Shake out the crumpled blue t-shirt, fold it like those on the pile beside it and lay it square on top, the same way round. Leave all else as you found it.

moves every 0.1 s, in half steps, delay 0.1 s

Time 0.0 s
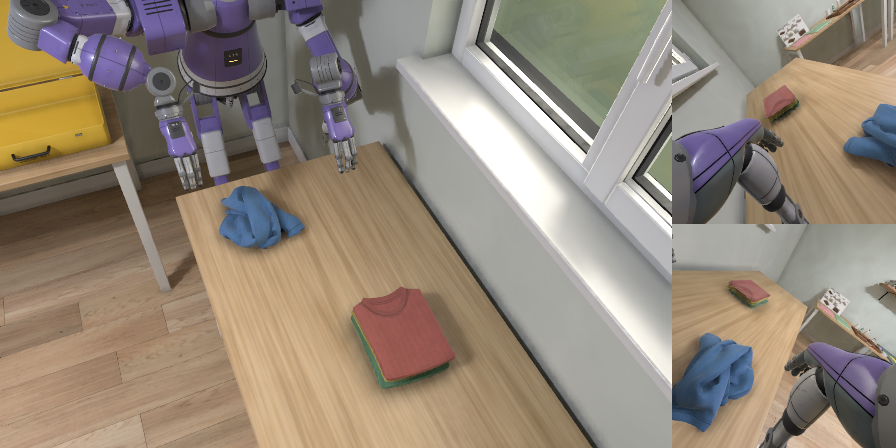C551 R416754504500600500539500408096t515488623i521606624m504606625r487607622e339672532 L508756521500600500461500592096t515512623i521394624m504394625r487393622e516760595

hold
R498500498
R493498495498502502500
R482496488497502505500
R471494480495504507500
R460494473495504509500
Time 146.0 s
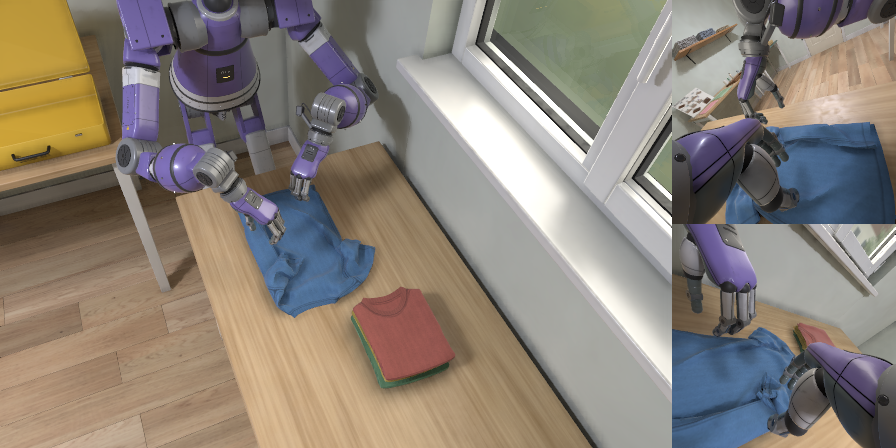C551 R463771469499600500595501468046t515516625i521577626m504577625r487577621e384752510 L489770504500600501544500590040t515480624i521426625m504425625r487425621e526756585

R478498529502504500500 L542496470498472500500
R485498536502494500500 L545496472
R492500542500482502500 L547498471500502498500
R497500553500476502500 L550502469500510498500
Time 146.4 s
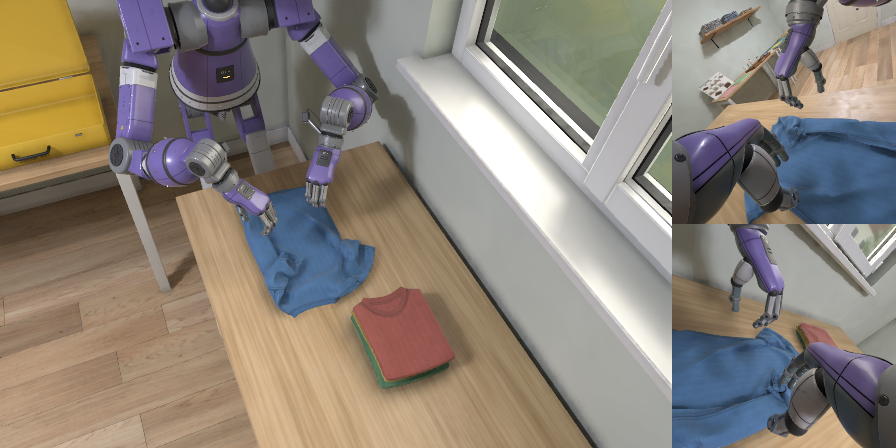C551 R459771476500600500595500469046t515516625i521577626m504577625r487577621e378754513 L498770497499600500530500595040t515480624i521426625m504425625r487425621e526755583

R502500560500476500500 L550502469500512500500
R507500566500476500500 L551500471500510500500
R512502571502476500500 L551498473500510500500
R518502570502478500500 L549498473498510500500
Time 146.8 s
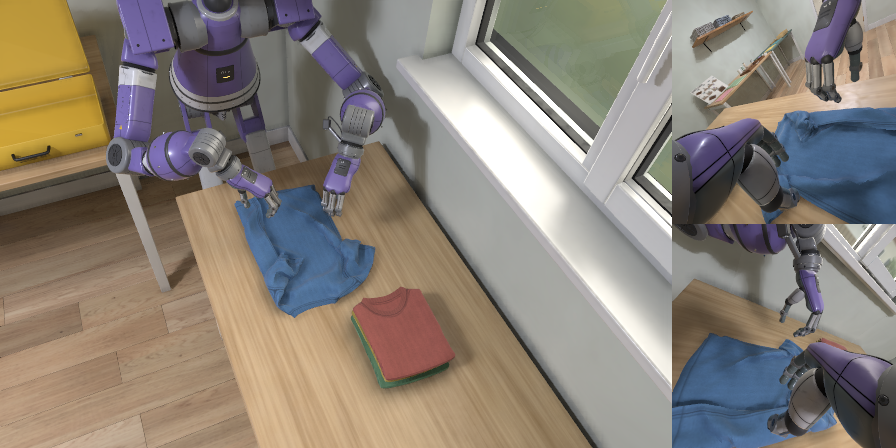C551 R460770489499600499599501487046t515516625i521577626m504577625r487577621e375756515 L509770490500600501538500593040t515480624i521426625m504425625r487425621e529750579

R519500568502476500500 L547498473498510500500
R521498566500476500500 L543500478500510500500
R524500559500476502500 L536500481500512498500
R528502555500480502500 L532502483500514498500
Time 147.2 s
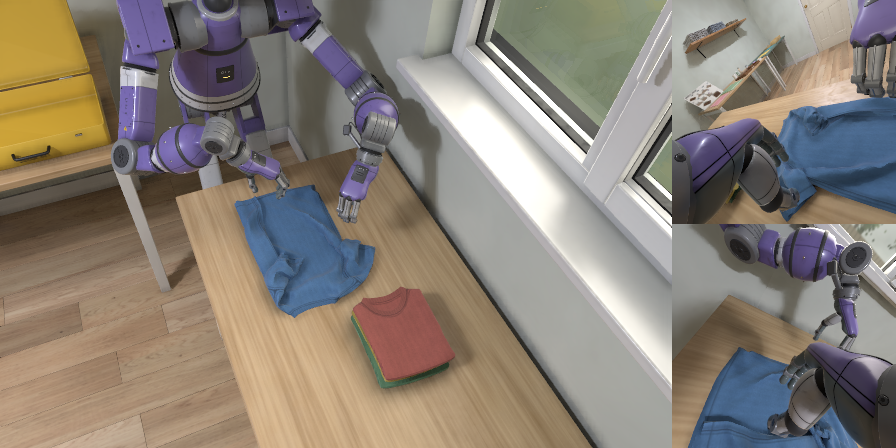C551 R464771504499600499600501505046t515516625i521577626m504577625r487577621e378758516 L519770485499600500545500589040t515480624i521426625m504425625r487425621e530746575

R529506549502482500500 L528502484500514500500
R533510550502484500500 L526506486500516500500
R537512547500484500500 L524508487500516500500
R541514547500484500500 L523508489500516500500
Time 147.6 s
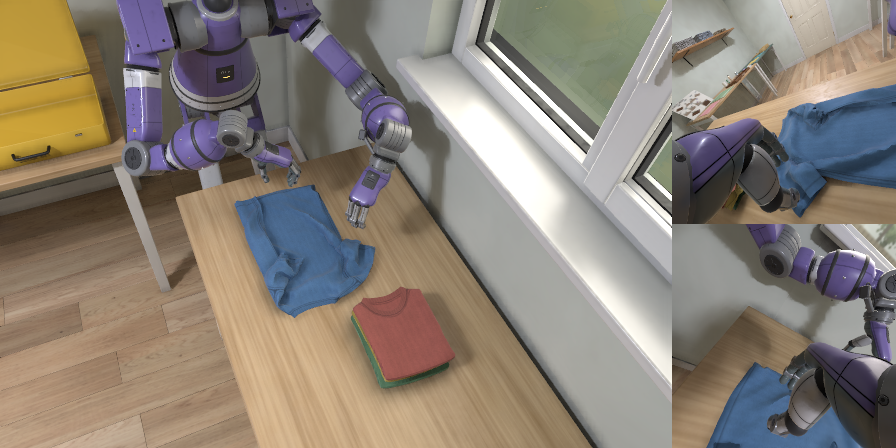C551 R471772515499600500598501518046t515516625i521577626m504577625r487577621e384759517 L525771482500600500556500583040t515480624i521426625m504425625r487425621e530742570

R545516546500484498500 L521510489500516498500
R548518544500484498500 L517512492500516498500
R548518538500484500500 L513512494500514500500
R529510522 L508508497500508500500
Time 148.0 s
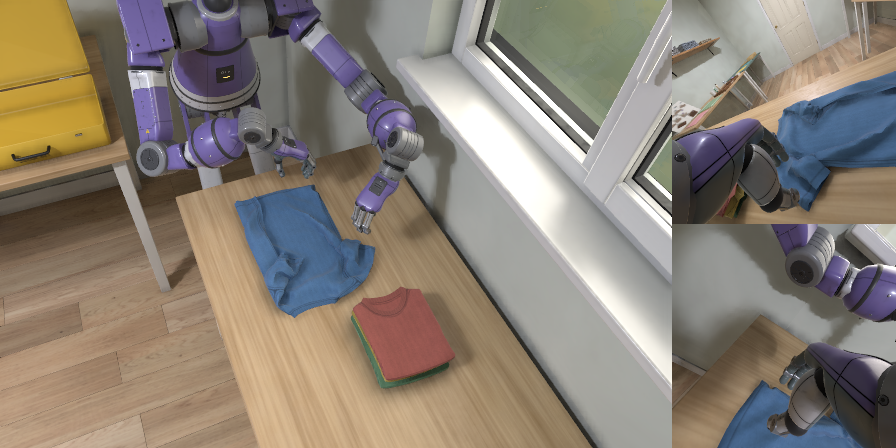C551 R481776525499600499595501530046t515516625i521577626m504577625r487577621e393761519 L529773480500600500565500576040t515480624i521426625m504425625r487425621e529739565

R511502509
hold
hold
R513516504 L506520501498500500500t500498500i500502500m500502500r500502500
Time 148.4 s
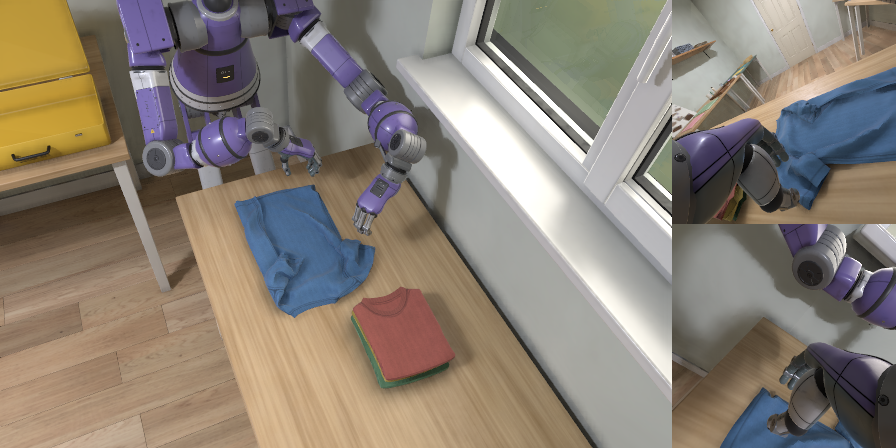C551 R484777527499600499595501533046t515516625i521577626m504577625r487577621e397761520 L530773479500600500567500574040t515480624i521426625m504425625r487425621e529738564

R525530507 L510538503t500497500i500501500m500501500
R529536506500498500500 L510542503t501490499i500505500m500502500
R529536506 L510540501t500499500i500501500m500500501
R525532505 L508538499498500502500t500493499i500505499m500503499
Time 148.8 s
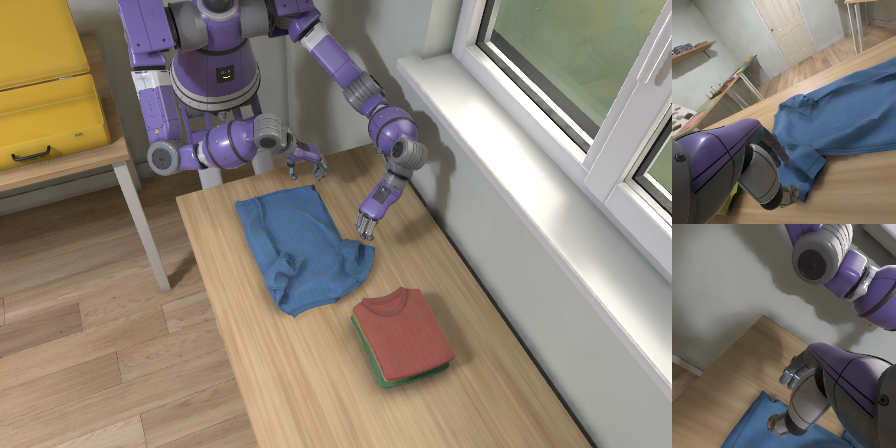C551 R489783528499600500594501533046t515516625i521577626m504577625r487577621e399762522 L532781480500600499567501574032t516475623i521429625m504427625r487427621e528739564

R519530503 L506536499t499505501i500499500m500501500
R515530504 L506534499
R510528503 L506530499
R508526501 L504526499
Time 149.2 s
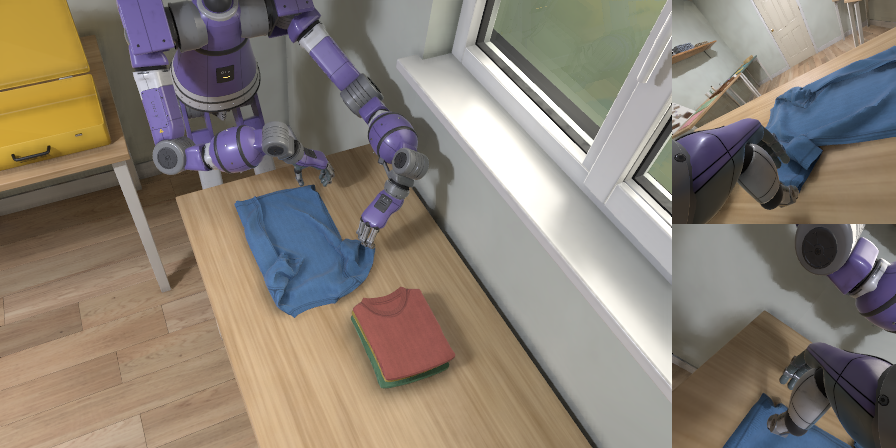C551 R493790529499600500594501533046t515516625i521577626m504577625r487577621e402763524 L533789480498600499567502574035t515478624i521429625m504428625r487427621e527741564

R504526501 L500526500
R502524502 L500526500
R500522500 L500524500
R502522500 L500520500
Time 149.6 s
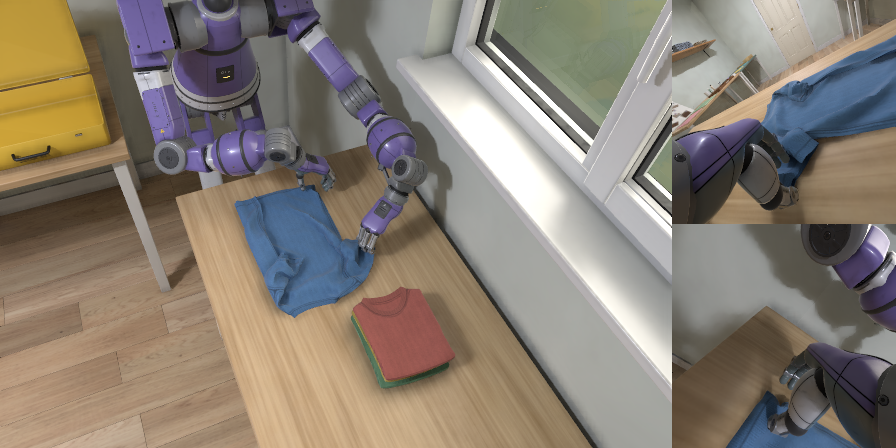C551 R494795529499600500594501534046t515516625i521577626m504577625r487577621e402764526 L533794479499600499567502574036t515479624i521428625m504428625r487427621e525742563

R502518500 L500516500
R500510500 L500510500
R500504500
hold
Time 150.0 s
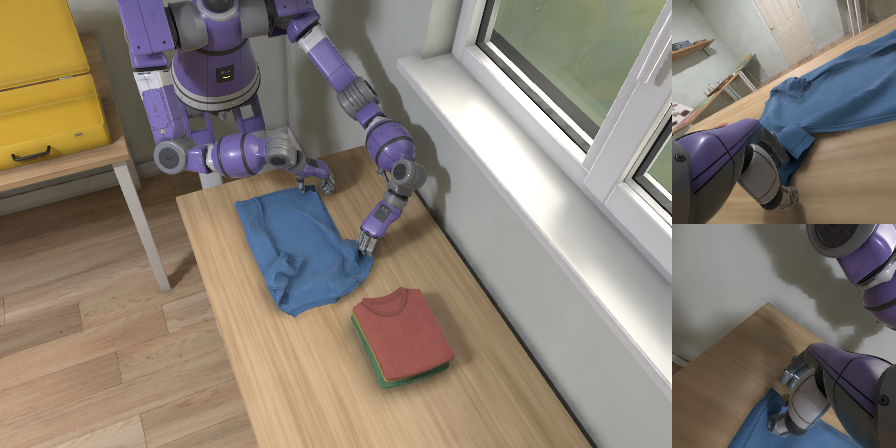C551 R494798529499600500594501533046t515516625i521577626m504577625r487577621e401765527 L533797479499600499567502574036t515479624i521428625m504428625r487427621e524742562

hold
hold
R500504500 L500504500
R500510500 L500510500
R500512500 L500512500
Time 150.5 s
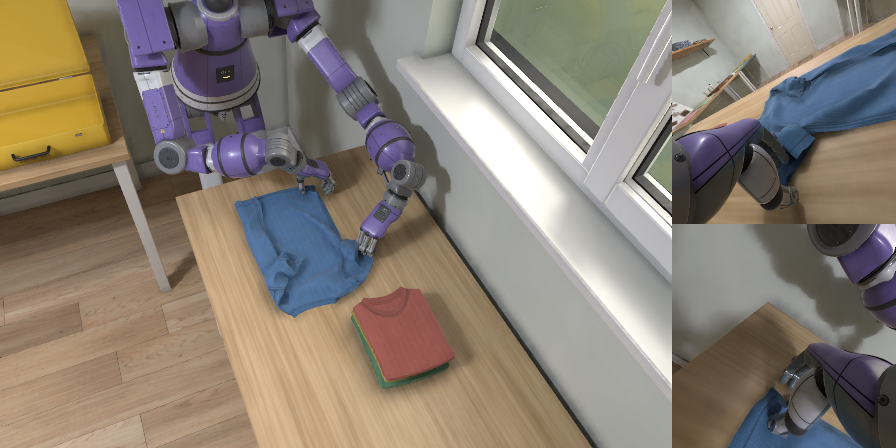C551 R494799529499600500594501533046t515516625i521577626m504577625r487577621e401765527 L533798479499600499567502574036t515479624i521428625m504428625r487427621e524742562

R500514500 L500512500
R498512500 L500512500
R498510498 Lm500499500
R498508498 Lt500499500i501499500
Rt500502500 L500510502i501498501
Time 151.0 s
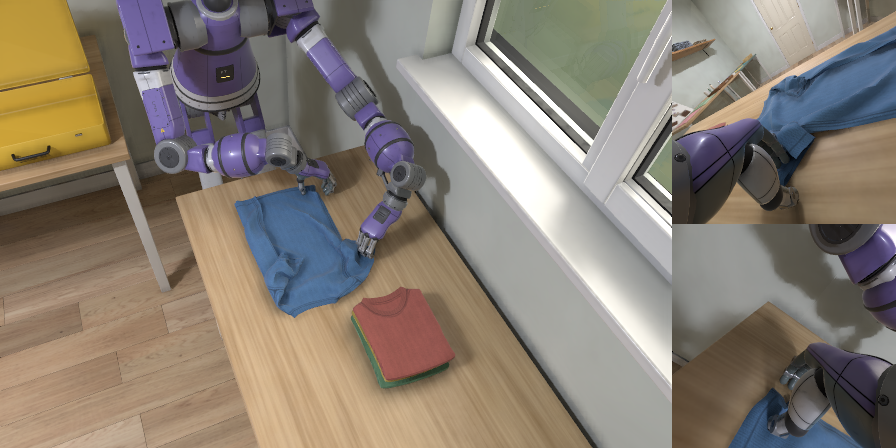C551 R494799529499600499594501533047t515516624i521577625m504577625r487577621e402765527 L533799479499600498567502574036t515479624i521429625m504428625r487427621e523742561

Lm500499501
hold
Lt500499500m500499501
Li500497500
Rt500504500i500497500m500497500r500498500 L500510500t500497500i500502500m500502500r500502500
R496508499t500505500i500495500m500495500r500495500 Lt500495500i500505500m500505500r500505500
R494508497i500495500m500495500 L498508498i500504500
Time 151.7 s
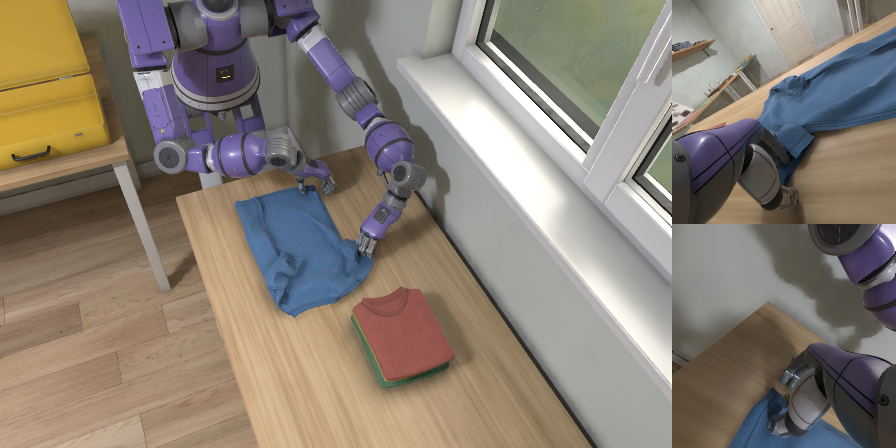C551 R494799529499600499594501533046t515516624i521577626m504577625r487577621e401765527 L533799479499600498567502574036t515479624i521429625m504429625r487427621e523742561

R491508495t500505500i500494500m500495500r500495500 L497508496t500494500i500505500m500505500r500505500
R489508495t500505500i500494500m500495500r500496500 L497508496t500495500i500505500m500505500r500505500
R489508495t500504500i500494500m500495500r500496500 L498508498t500495500i500505500m500505500r500504500
R491508495t500504500i500494500m500495500r500496500 L498508498t500494500i500505500m500505500r500504500
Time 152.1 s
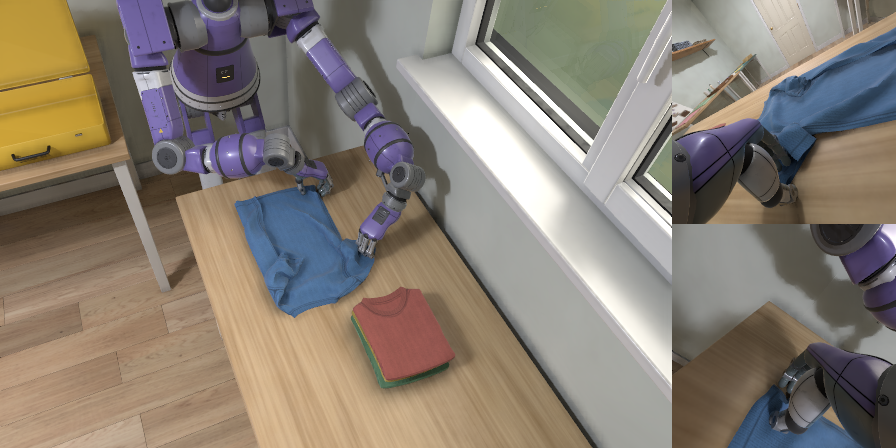C551 R493799529499600499594501533033t515522624i521570626m504570625r487571621e400765527 L533799478499600498567502574026t515476625i521434625m504435625r487434621e523742561

R491508495t500503500i500494500m500495500r500496500 L497508496t500494500i500505500m500505500r500504500
R492508497t500503500i500494500m500495500r500496500 L497508496t500493499i500505500m500505500r500504500
R494508497t500503500i500493499m500495500r500496500 Lt500493499i500505500m500505500r500504500
Rt500503501i500493500m500495500r500496500 Lt500493500i500505500m500505500r500504500
